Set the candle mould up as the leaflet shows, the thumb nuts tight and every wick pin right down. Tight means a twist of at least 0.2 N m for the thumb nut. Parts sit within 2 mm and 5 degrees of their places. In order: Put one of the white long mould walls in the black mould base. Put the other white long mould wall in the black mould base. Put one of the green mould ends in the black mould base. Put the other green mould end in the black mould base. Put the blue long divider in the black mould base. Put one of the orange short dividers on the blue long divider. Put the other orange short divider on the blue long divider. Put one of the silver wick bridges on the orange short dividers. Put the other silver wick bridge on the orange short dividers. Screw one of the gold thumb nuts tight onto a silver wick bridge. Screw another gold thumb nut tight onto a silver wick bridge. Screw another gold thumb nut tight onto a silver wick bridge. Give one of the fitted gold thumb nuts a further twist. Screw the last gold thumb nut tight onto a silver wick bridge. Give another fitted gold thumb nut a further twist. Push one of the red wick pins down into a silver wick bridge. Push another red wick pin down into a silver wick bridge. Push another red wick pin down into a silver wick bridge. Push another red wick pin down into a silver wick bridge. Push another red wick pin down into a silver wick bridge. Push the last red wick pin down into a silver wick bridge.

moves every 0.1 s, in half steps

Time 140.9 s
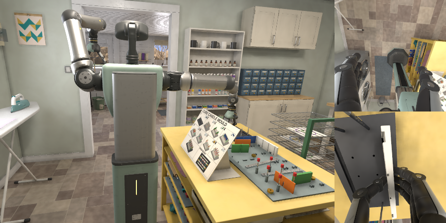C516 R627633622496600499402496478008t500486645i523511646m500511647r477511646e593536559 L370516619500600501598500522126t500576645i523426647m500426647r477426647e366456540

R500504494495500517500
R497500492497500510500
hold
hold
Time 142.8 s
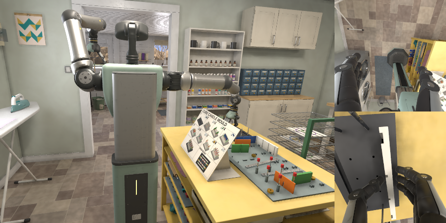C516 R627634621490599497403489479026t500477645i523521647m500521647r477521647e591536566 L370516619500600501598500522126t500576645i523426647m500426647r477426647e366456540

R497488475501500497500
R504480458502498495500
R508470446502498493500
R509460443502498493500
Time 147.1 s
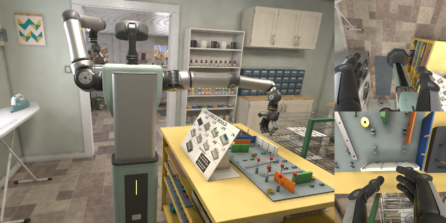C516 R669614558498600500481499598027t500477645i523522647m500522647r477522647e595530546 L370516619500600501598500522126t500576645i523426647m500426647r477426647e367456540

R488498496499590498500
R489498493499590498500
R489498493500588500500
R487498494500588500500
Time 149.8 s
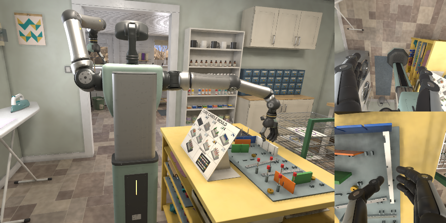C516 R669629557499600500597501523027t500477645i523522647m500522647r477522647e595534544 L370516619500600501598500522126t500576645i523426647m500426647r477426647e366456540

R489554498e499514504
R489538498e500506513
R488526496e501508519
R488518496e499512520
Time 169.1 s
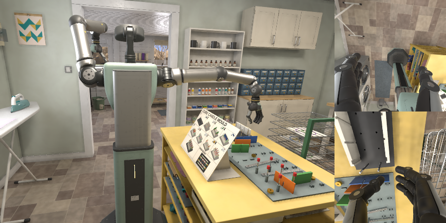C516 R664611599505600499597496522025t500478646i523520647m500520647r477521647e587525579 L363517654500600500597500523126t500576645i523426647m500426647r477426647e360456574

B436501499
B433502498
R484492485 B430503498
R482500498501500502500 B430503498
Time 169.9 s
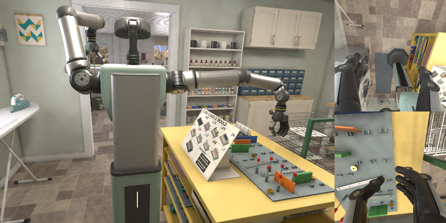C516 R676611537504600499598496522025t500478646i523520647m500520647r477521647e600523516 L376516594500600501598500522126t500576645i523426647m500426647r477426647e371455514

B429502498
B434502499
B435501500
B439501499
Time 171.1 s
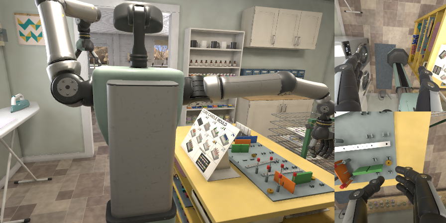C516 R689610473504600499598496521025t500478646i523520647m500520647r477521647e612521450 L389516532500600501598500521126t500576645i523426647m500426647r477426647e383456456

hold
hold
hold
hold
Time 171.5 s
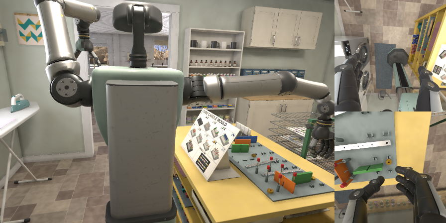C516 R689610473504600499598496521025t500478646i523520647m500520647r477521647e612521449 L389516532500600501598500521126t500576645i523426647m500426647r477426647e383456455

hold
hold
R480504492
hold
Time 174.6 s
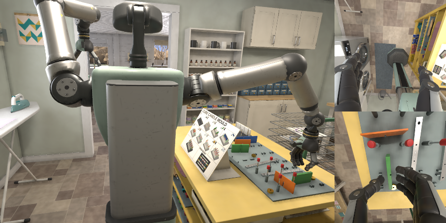C516 R667621465499600502473498596026t500478646i523521647m500521647r477521647e606505431 L389516532500600501598500521126t500576645i523426647m500426647r477426647e383456455

R496518495
R496536495
R498552494
R498558494
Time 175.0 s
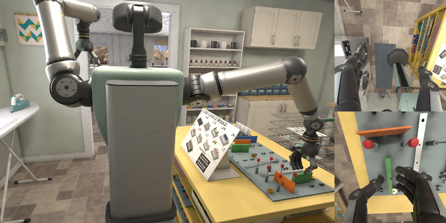C516 R667628464499600502473498596026t500478646i523521647m500521647r477521647e608509433 L389516532500600501598500521126t500576645i523426647m500426647r477426647e383456455

R496552495
R496538495
R494528496
R492520496
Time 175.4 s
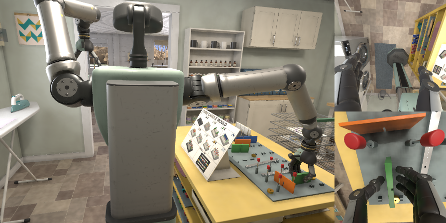C516 R667637464499600502473498596026t500478646i523521647m500521647r477521647e610514435 L389516532500600501598500521126t500576645i523426647m500426647r477426647e383456455

R495512498
hold
hold
R494500496
hold
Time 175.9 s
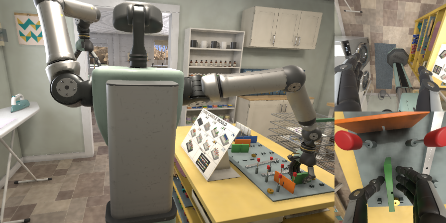C516 R667639464499600502473498596026t500478646i523521647m500521647r477521647e610515435 L389516532500600501598500521126t500576645i523426647m500426647r477426647e383456455

hold
R494500494
hold
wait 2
Rt500505500i500496500m500495500r500496500
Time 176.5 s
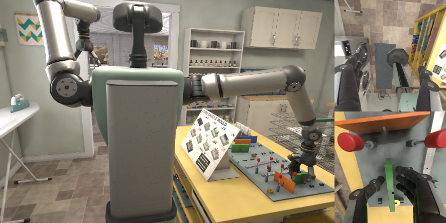C516 R667638464499600502473498596026t500478646i523521647m500521647r477521647e610515435 L389516532500600501598500521126t500576645i523426647m500426647r477426647e383456455

Rt500507500i500495500m500494500r500494500
Ri500495500m500494500
Rt500507500i500494500m500494500r500494500
Rt500507500i500494500m500494500r500494500
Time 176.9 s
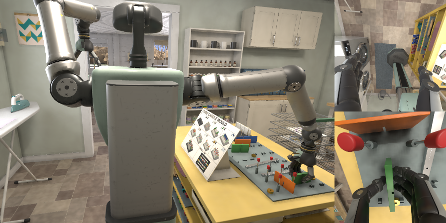C516 R667638464499600502473498596012t500485646i523515647m500514647r477514647e610515435 L389516532500600501598500521126t500576645i523426647m500426647r477426647e383456455

Rt500507500i500494500m500494500r500494500
Rt500502499i500494499m500496499r500497499
Rt500505498i500498499
Rt500509496i500497498m500495498r500496498
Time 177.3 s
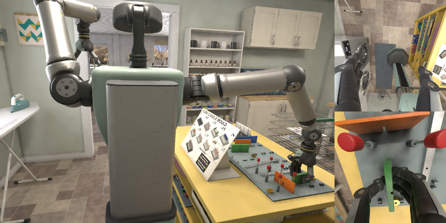C516 R667638464499600502473498596009t500486646i523512647m500512647r477512647e610515435 L389516532500600501598500521126t500576645i523426647m500426647r477426647e383456455

Rt500514494i500496498m500494497r500494498
Rt500514494i500495498m500493497
hold
Ri500494498
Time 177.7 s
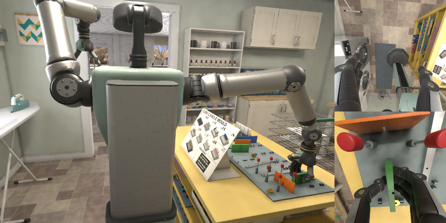C516 R667638464499600502473498596007t500487645i523512647m500512647r477512647e610515435 L389516532500600501598500521126t500576645i523426647m500426647r477426647e383456455

hold
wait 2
R494492496
R496476495
R496456495
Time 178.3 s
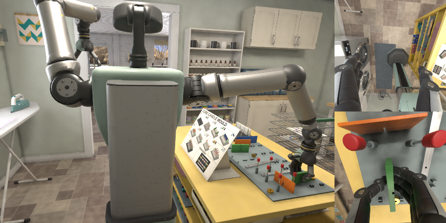C516 R667636464499600502473498596007t500487645i523512647m500512647r477512647e609514434 L389516532500600501598500521126t500576645i523426647m500426647r477426647e383456455

R493438498
R494426496
R494416496
R497424497
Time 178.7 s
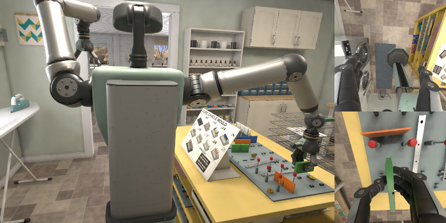C516 R667620464500600502473498596007t500487645i523512647m500512647r477512647e606504431 L389516532500600501598500521126t500576645i523426647m500426647r477426647e383456455

R495446498
R497470499
R497488497
hold
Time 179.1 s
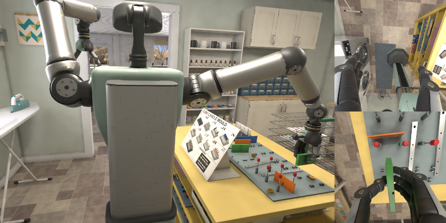C516 R667612464499600502473498596007t500487645i523512647m500512647r477512647e604499430 L389516532500600501598500521126t500576645i523426647m500426647r477426647e383456455

hold
Rt500512495r500493497
B502500500
B506500500
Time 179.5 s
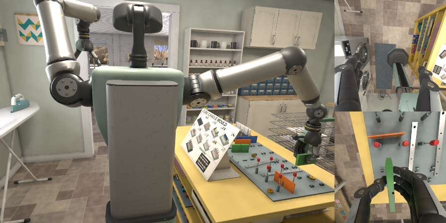C516 R667612464499600502473498596007t500487645i523512647m500512647r477512647e604499431 L389516532500600501598500521126t500576645i523426647m500426647r477426647e383456455

B513500500
B521500500
R495500504 B529499501
B536499501
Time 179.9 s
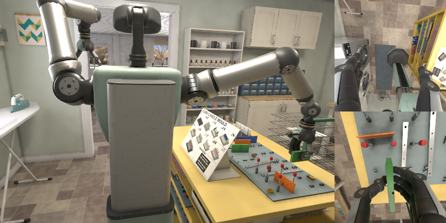C516 R665612474499600502473498596007t500487645i523512647m500512647r477512647e602499439 L387516541500600501598500521126t500576645i523426647m500426647r477426647e381456463

R495500504498500501500 B541499501
B546499501
B551499501
B555499500
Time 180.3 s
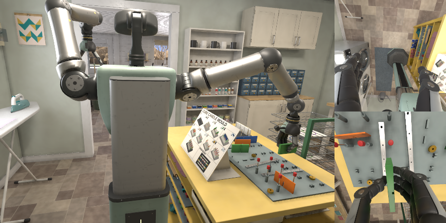C516 R660612495499600501472498596007t500487645i523512647m500512647r477512647e598499459 L383516562500600501598500522126t500576645i523426647m500426647r477426647e377456482

B559499501
B561499501
B563499501
B566499501
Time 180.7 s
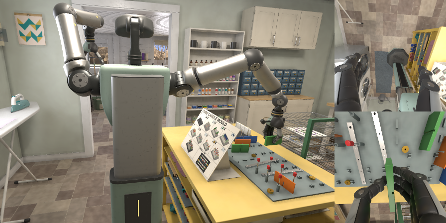C516 R654612522499600501472499596007t500487645i523512647m500512647r477512647e593499485 L376517588500600501598499522126t500576645i523426647m500426647r477426647e372456507

B567500502
B564500502
B562499501
B559498501
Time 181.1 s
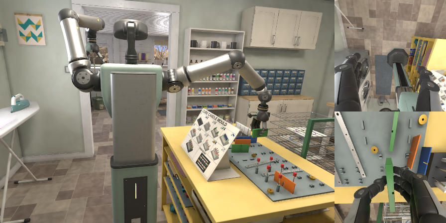C516 R649613550498600501472499596007t500487645i523512647m500512647r477512647e587501514 L370516615500600501598500522126t500576645i523426647m500426647r477426647e366455533

B558498501
B556499501
B550500501
B545500501
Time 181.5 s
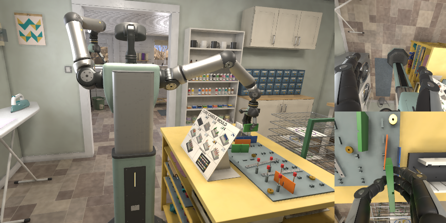C516 R643612574499600501472499596007t500487645i523512647m500512647r477512647e582501538 L365517638500600500597500522126t500576645i523426647m500426647r477426647e361456556

B539499501
R502500489502500499500 B533499500
B526499500
R499500496 B519500500
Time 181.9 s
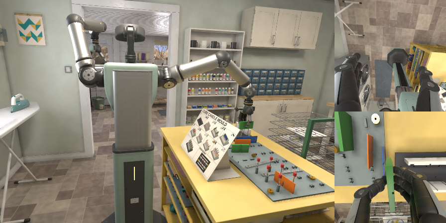C516 R641613587499600501472498596007t500487645i523512647m500512647r477512647e579501552 L362516650500600501597500523126t500576645i523426647m500426647r477426647e358455570

B512500500
hold
hold
hold
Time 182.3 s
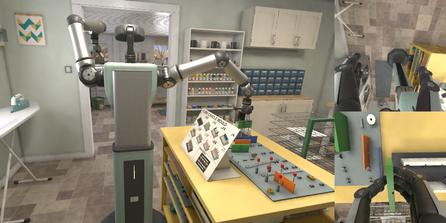C516 R640612588499600501472498596007t500487645i523512647m500512647r477512647e578501555 L361516652500600501597500523126t500576645i523426647m500426647r477426647e357455573

hold
hold
hold
hold
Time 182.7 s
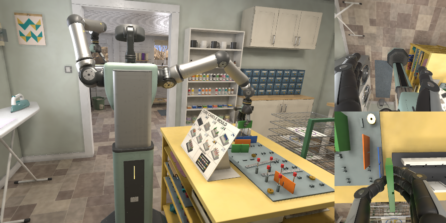C516 R640612589499600501472498596007t500487645i523512647m500512647r477512647e579501555 L362516652500600501597500523126t500576645i523426647m500426647r477426647e357456573

hold
hold
hold
R498484507499500498500 L499502496
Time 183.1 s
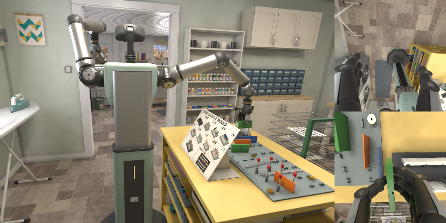C516 R640612589499600501472498596007t500487645i523512647m500512647r477512647e579501555 L362516652500600501597500523126t500576645i523426647m500426647r477426647e357455573

R501472519497502497500
R505474537492504496500 L497504497
R508486550490506495500
R510506556489506493500
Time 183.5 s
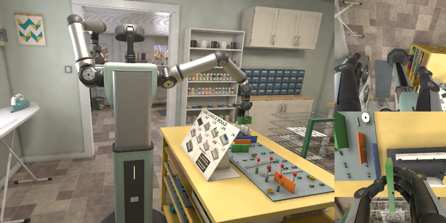C516 R642608598502600495475505597007t500487645i523512647m500512647r477512647e579500562 L362517652500600501597500523126t500576645i523426647m500426647r477426647e357456573

R510520552489504493500
R507532538492504495500
R503536520
R498532507499500498500
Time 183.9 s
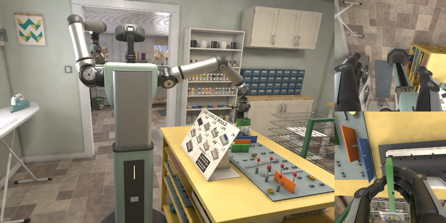C516 R644615605504599490477511597007t500487645i523512647m500512647r477512647e582505572 L362516652500600501597500522126t500576645i523426647m500426647r477426647e357456573

R497524499
R497514497
hold
R497500499499500498500
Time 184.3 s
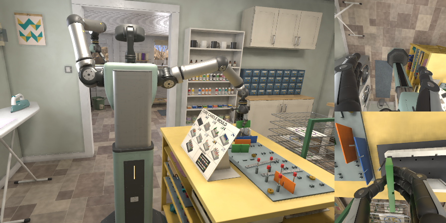C516 R644618605505599490477511597007t500487645i523512647m500512647r477512647e583507573 L362516652500600501597500523126t500576645i523426647m500426647r477426647e357456573

hold
hold
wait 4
R499496496
hold
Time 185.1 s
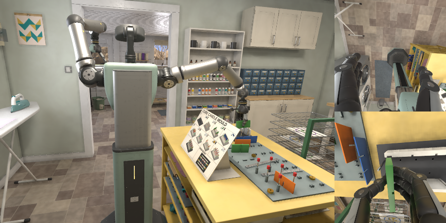C516 R644618605505599490477511597007t500487645i523512647m500512647r477512647e583507573 L362516652500600501597500523126t500576645i523426647m500426647r477426647e357456573

hold
hold
R499510496
R499518496499498503500
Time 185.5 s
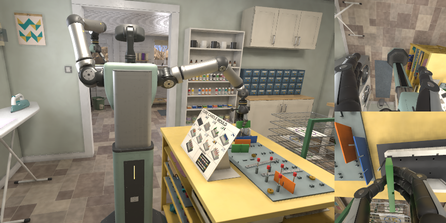C516 R644619605505599490477511597007t500487645i523512647m500512647r477512647e583508573 L362516652500600501597500523126t500576645i523426647m500426647r477426647e357455573

R499516496
R499510496
hold
hold
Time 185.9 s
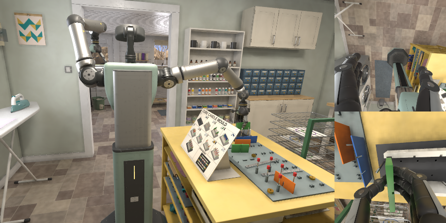C516 R644621605504599489476512596007t500487645i523512647m500512647r477512647e583510575 L362516652500600501597500523126t500576645i523426647m500426647r477426647e357456573

R494498496
R492498496
R495500498501500502500
R499500496499500504500
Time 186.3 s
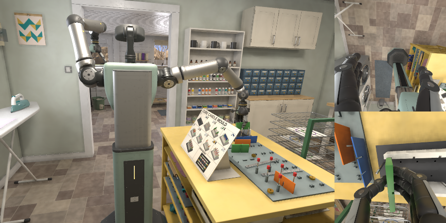C516 R644621605503599489476511596007t500487645i523512647m500512647r477512647e583510574 L362516652500600501597500523126t500576645i523426647m500426647r477426647e357455573

R499500498
R498500501
R496500499502500499500
R497498497504500501500
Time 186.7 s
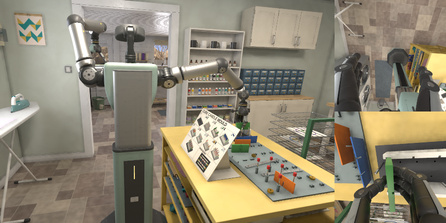C516 R644621606502599490476511597007t500487645i523512647m500512647r477512647e584511576 L362516652500600501597500523126t500576645i523426647m500426647r477426647e357456573

R500498494511500502500
R500502489516500503500
R500504489518500504500
R498504490518500504500
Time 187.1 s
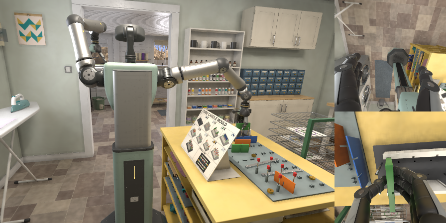C516 R644622605499600501476499597007t500487645i523512647m500512647r477512647e584510570 L362516652500600501597500523126t500576645i523426647m500426647r477426647e357455573

R497502492511500502500
hold
hold
hold
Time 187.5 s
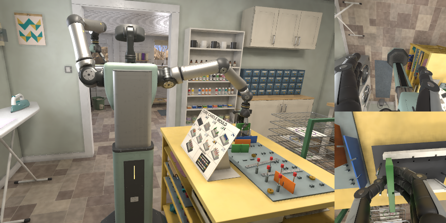C516 R644623604498600504476496597007t500487645i523512647m500512647r477512647e583510567 L362516652500600501597500523126t500576645i523426647m500426647r477426647e357456573

R497514497
R497530497
R497540497502500499500
R497540499
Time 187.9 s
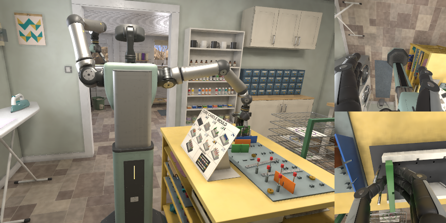C516 R644629604498600505476495597007t500487645i523512647m500512647r477512647e584514568 L362516652500600501597500523126t500576645i523426647m500426647r477426647e357456573

R497532497
R495524498
R497518497
R497514497
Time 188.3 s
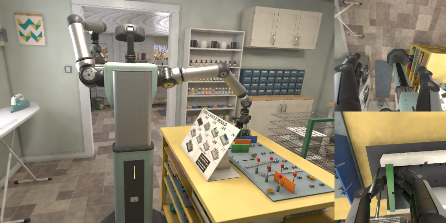C516 R644635605499600505476495597007t500487645i523512647m500512647r477512647e585517569 L362516652500600501597500523126t500576645i523426647m500426647r477426647e357456573

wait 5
R497502497
hold
Ri500493497r500494498
hold
hold
Rt500506498i500497499m500496499r500497499
Rt500501500i500500501m500500501r500499500
Rt500499500i500501500m500501500r500501500
Ri500501500
Rt500499499m500501499r500501499
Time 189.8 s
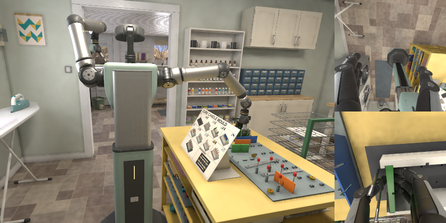C516 R644635605499600505476495597010t500485646i523514647m500513647r477513647e585518570 L362516652500600501597500523126t500576645i523426647m500426647r477426647e357456573

Rt500499500i500502500m500502500r500502500
R497500497t500495500i500505500m500505500r500505500
Rt500492499i500507500m500506500r500507500
Ri500505500r500505500
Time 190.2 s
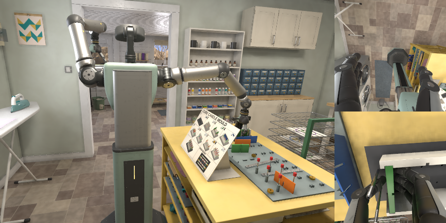C516 R644635605499600505476495597019t500481645i523519647m500518647r477518647e585518570 L362516652500600501597500523126t500576645i523426647m500426647r477426647e357456573

Rt500496500i500502500
Rt500499500
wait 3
R497486497
R497464497
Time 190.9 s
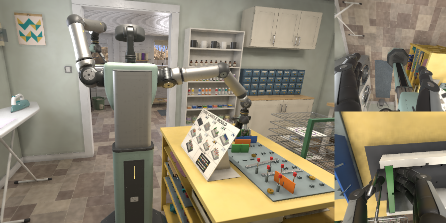C516 R644634605499600505476495597024t500478645i523520647m500520647r477519647e585517569 L362516652500600501597500523126t500576645i523426647m500426647r477426647e357456573

R497444497
R497432497
R496426495501496502500
R494426489500490500500
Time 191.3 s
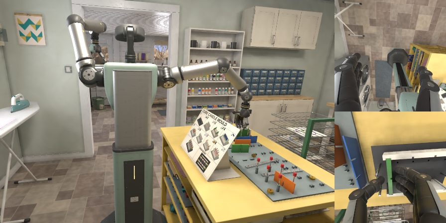C516 R644621605499600505475495597024t500478645i523520647m500520647r477519647e583509566 L362516652500600501597500523126t500576645i523426647m500426647r477426647e357456573

R491432480500478500500
R486442467500458500500
R481458454501440497500
R477476442501424496500
